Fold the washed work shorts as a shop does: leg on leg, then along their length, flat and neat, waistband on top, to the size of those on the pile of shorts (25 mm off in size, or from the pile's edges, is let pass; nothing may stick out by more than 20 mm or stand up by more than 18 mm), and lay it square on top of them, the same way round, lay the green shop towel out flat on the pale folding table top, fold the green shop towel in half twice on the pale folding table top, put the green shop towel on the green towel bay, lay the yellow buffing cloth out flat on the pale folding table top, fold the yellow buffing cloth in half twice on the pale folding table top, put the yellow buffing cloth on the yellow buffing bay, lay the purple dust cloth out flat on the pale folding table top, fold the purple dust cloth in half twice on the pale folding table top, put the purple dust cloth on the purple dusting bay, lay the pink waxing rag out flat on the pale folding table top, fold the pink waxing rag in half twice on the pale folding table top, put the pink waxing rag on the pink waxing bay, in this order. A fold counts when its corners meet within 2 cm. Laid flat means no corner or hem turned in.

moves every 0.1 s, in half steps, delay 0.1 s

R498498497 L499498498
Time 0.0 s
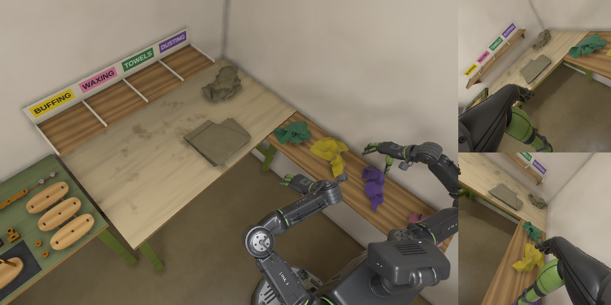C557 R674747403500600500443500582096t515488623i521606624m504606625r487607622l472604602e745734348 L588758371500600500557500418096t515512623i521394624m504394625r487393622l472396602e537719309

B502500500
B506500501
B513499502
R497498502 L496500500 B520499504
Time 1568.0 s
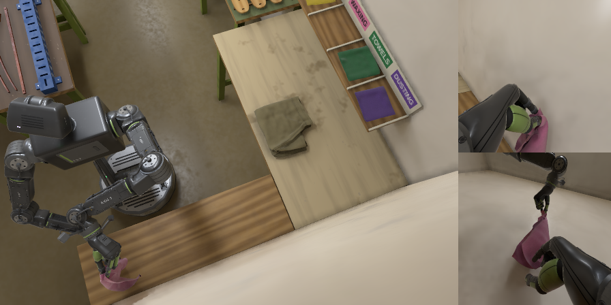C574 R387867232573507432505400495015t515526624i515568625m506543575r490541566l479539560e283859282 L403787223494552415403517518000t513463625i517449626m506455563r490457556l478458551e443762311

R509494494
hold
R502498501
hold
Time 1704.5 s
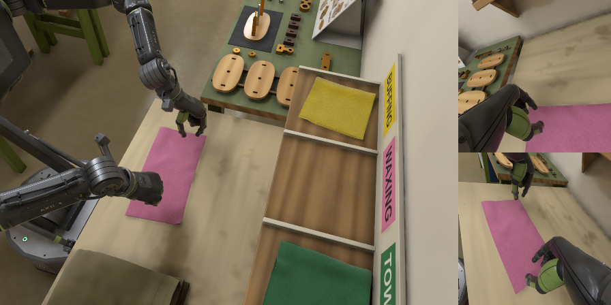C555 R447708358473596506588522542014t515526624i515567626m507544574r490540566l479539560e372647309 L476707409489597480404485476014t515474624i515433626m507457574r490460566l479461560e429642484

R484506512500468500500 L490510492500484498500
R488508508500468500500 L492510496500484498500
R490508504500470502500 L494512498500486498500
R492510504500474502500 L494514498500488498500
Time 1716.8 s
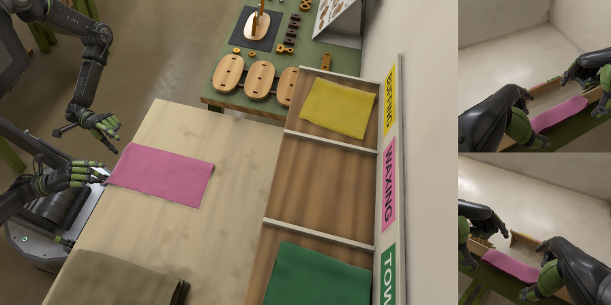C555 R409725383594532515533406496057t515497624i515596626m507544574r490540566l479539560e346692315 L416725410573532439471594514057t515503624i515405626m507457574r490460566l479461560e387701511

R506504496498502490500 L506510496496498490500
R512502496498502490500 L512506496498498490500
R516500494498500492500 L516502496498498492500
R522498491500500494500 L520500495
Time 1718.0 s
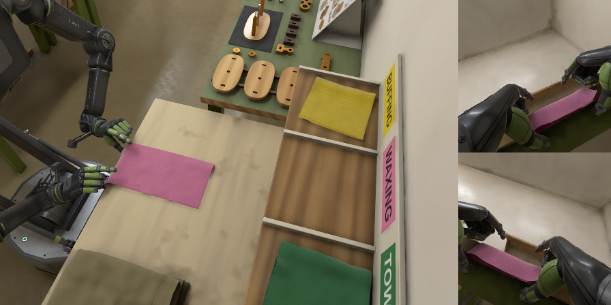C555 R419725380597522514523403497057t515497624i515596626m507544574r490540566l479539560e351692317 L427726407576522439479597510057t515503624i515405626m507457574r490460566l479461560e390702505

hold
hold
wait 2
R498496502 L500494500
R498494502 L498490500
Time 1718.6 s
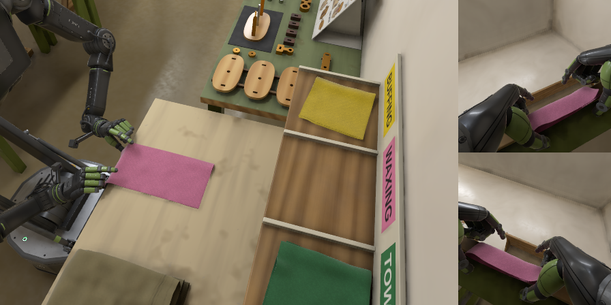C555 R420725380597522514523403498057t515497624i515596626m507544574r490540566l479539560e351692317 L427726407576522439479597510057t515503624i515405626m507457574r490460566l479461560e390702505

R498492502 L498488500
R496490504 L496488502
R494488504 L494486502
R494488504 L492486502
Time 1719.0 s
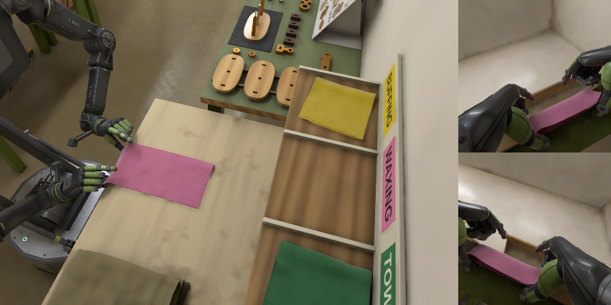C555 R419724380596522514523403498057t515497624i515596626m507544574r490540566l479539560e351691316 L427724408576522439479597510057t515503624i515405626m507457574r490460566l479461560e390701506

R490488502 L490490502
R488488502 L490492504
R488488502 L490490502
R492488502 L492488502e506496502
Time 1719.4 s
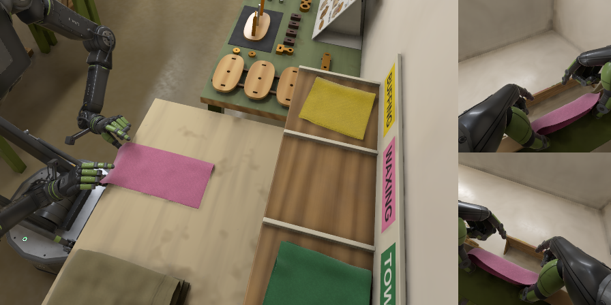C555 R417721381596522514523403498057t515497624i515596626m507544574r490540566l479539560e350690315 L425722408576522439479597510057t515503624i515405626m507457574r490460566l479461560e390701508

R494486502 L494486502
R496484502 L496484502
R496486502 L494484502
R496486502 L494484502
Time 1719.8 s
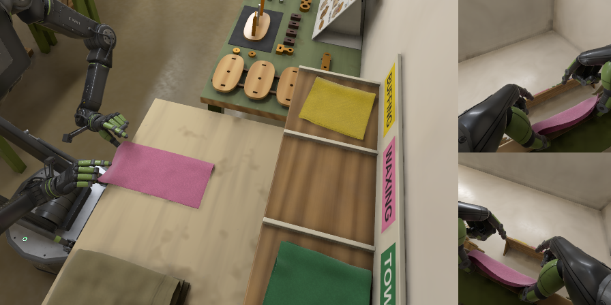C555 R416719381596522514523403498057t515497624i515596626m507544574r490540566l479539560e350690314 L424720408576523439479597510057t515503624i515405626m507457574r490460566l479461560e390700508

R496486502 L494486502
R496486500 L496486500
R496488500 L496490500
R498492502 L498492498
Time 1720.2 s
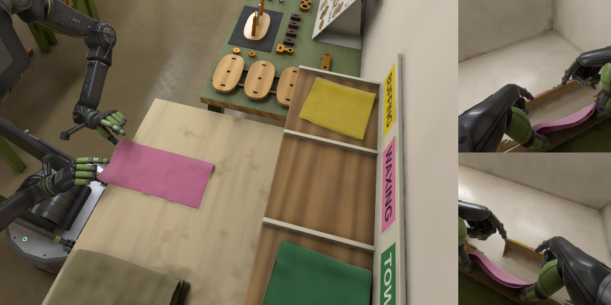C555 R416716381596522514523403498057t515497624i515596626m507544574r490540566l479539560e349689313 L423717409576522439479597510057t515503624i515405626m507457574r490460566l479461560e390699510

hold
L498496500
R498498500
hold
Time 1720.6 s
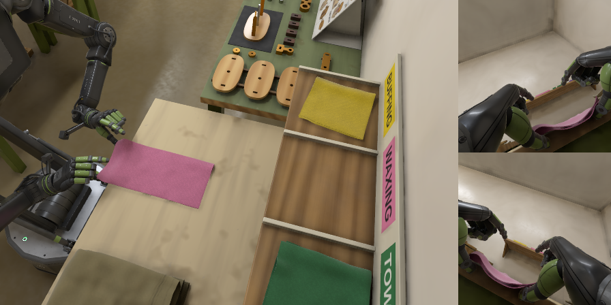C555 R416715381597522514523403498057t515497624i515596626m507544574r490540566l479539560e349689313 L423716408576522439479597510057t515503624i515405626m507457574r490460566l479461560e390699510

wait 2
R500502500500500502500t500512500i500489500 L500504500500500502500t500488500i500511500
R500506500500500506500 L500508502502500504500
R500512502500500510500t500511500i500490500 L502510502502502508500t500488500i500510500
R500516502502500512500t500511500i500490500 L502512502504502512500t500489500i500510500
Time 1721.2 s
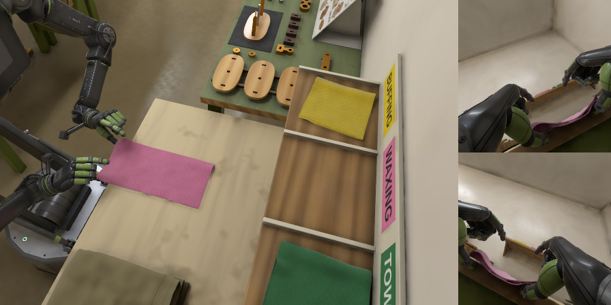C555 R416716381596524514525403497044t515506624i515587626m507544574r490540566l479539560e349688313 L423717409576524439478597511044t515494624i515413626m507457574r490460566l479461560e390699510

R500512500502500514500t500510500i500489500e504492496 L504510500504502514500t500495500i500506500
R500506498502498516500t500503500i500497500r500500499 L502506500506502516500t500497500m500500499r500500499l500500499
R502500498502498516500t500501500i500496500r500499500 L504500500506502514500t500498500i500504500m499500500r499500500l501500500
R504498498502498514500t500502500r500499500 L504496500504502514500t500497500r499500500
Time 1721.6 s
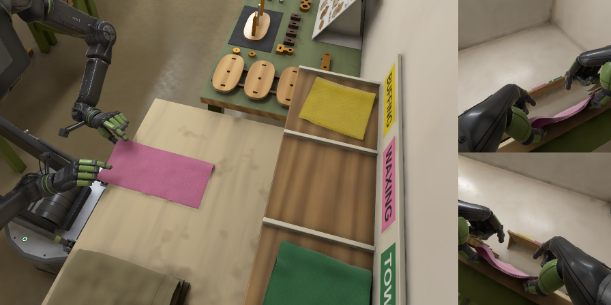C555 R416719381593534515535406496028t515517624i515577626m507544574r490540566l479539560e349687312 L424720408572533439469594514032t515486624i515422626m507457574r490460566l479461560e390698512

R506494498502498514500t500499500i500499500r500500501 L504494500504502514500t500496500m500500501r500500501
R506492498502498514500t500505499i500494499r500501499l500500499 L504494500504502514500t500498500i500504499r501500500
R504492500502500510500t500502500i500499500r500501500l500501500 L502494500502502512500t501494499i501509498m500500498r500500498l500500498
R502494500502500508500 L502492500502502508500t500499500i500500499m500499500r500500499l499500500
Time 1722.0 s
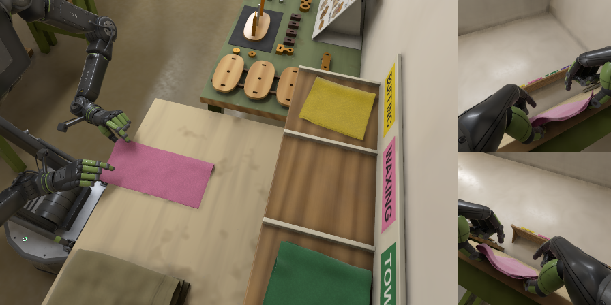C555 R417719381588544517545411495024t515518624i515572625m507544574r490540566l479539559e348684309 L425719408566544439458589518025t515482624i515427625m506457574r490460566l479461560e391696514

Li500497500r500500501
R500496500i500501500 Lm500500501r500500501l500500501
Rl500499500
Li500500501
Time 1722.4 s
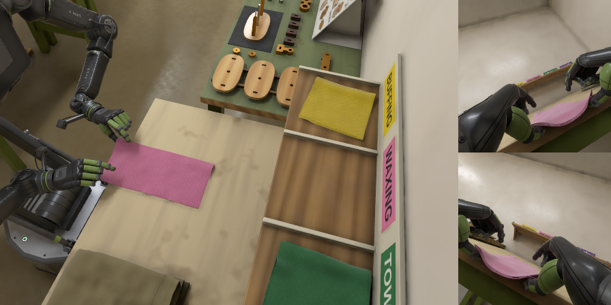C555 R417719381587546517548412494025t515519625i515574626m507544574r490541566l479539560e348683308 L425719408565546439456588519025t515481624i515426625m506457574r490460566l478461560e392695515

Rt500505500i500494500 Lt500494500i500503501
R498500500 L496500500i500504500
R496502500t500505500i500494500 L496502500i500506500
R496502500t500505500i500494500 L494504500t500496500i500506500
R496502502t500505500i500494500 L494504502t500496500
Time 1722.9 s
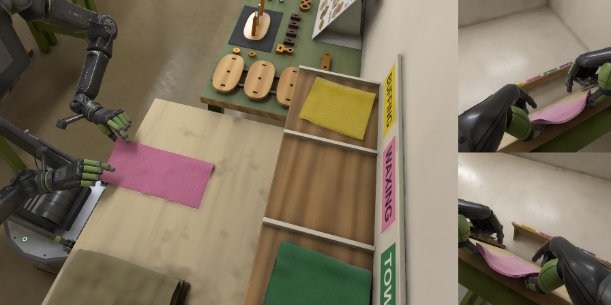C555 R417719381587546517548412494018t515523625i515568626m507544574r490541566l479539560e348683308 L425719408565546439456588519018t515476624i515429625m506457574r490460566l479461560e391695515

R496502502t500505500i500494500 Lt500496500i500506500
R496504502t500505500i500493500 L498502502t500495500i500506500
R496504500t500505500i501493500 L496502502t500495500i500506500
R496502500t500505500i501493500 L496502502t500496500i501506500
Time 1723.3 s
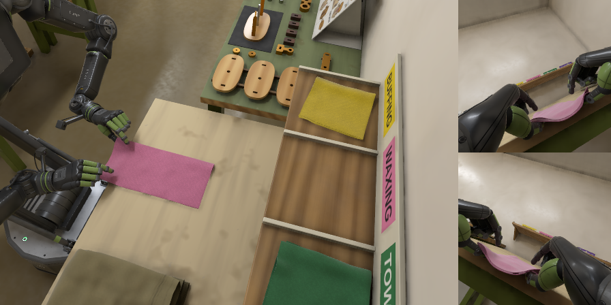C555 R416720381587546517548412494008t515529625i515561626m507544574r490541566l479539560e348684309 L424720409565546439456588519010t515471625i516436626m506457574r490460566l479461560e391696515

R496502500t500505500i501493500 L496502502t500495500i501506500
R496502502t500505500i501493499 L496502502t500495500i501506500
R496502502t500506500i501493499 L496504502t499495500i500506500
R496502500t500506500i501494499 L496504502t499495500i500506499
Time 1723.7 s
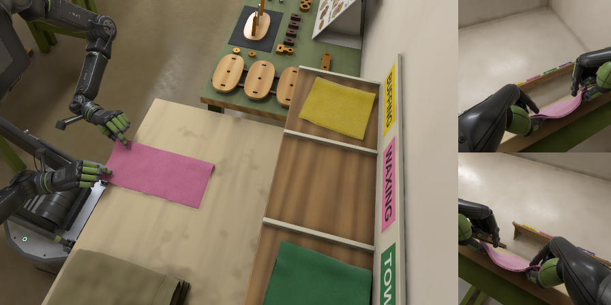C555 R416721381587546517548412494000t515535625i517552626m507544574r490541566l479539560e348684309 L423721409565546439456588519000t515464625i517444626m506457574r490460566l479461560e390696515

R496504500t500507499 L496504502t500495500i501507499
Rt500509499 L496504502t500494499i501507498
Rt500508498 Lt500492499
Rt500512496i501491497m500500498r500500498l500501498 Lt500494498i500505498
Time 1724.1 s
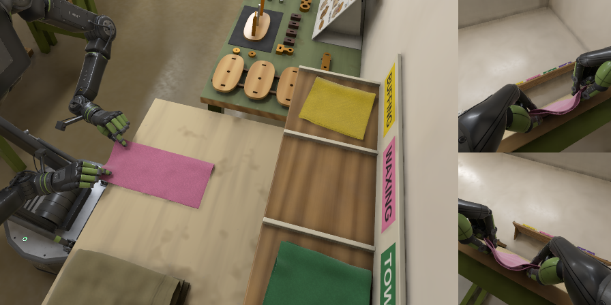C555 R415722381587546517548412494000t515536626i517552626m507544574r490541566l479539560e347685309 L423722409565546439456588519000t515463625i517447626m506457574r490460566l479461560e390696515

Rt501515494i502487495m500500497r500500497l501500497 Lt501489497i502509497m500500499r500500499l500500499
Rm500500497r500500497l501500497 Lt501485495i502514495m500500497r500500497l501500497
Rt501517495m500500497r500500497l501500497
Ri502488496m500500497r500500497 Lm500500497r500500497l501499497
